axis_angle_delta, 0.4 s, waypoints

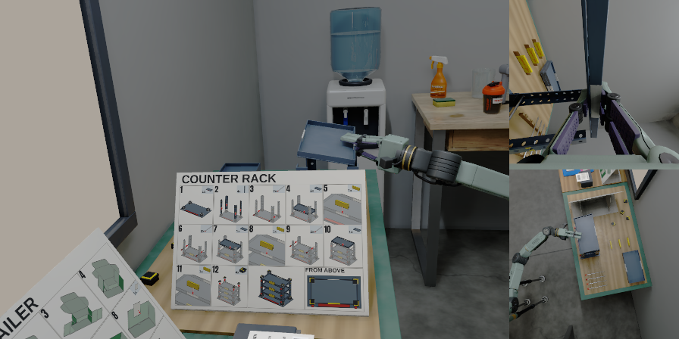R 818 392 256, 92 -37 15, -14 4 99, 14. Base. Camera 810 1616 627, 20 -92 -33, -98 -19 -7

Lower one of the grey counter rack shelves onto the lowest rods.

position: 0.0 0.5 -0.8; rotation: 0.47 -0.88 -0.13 0.2; gripper: 0.0
base: 0.0 0.0 0.0
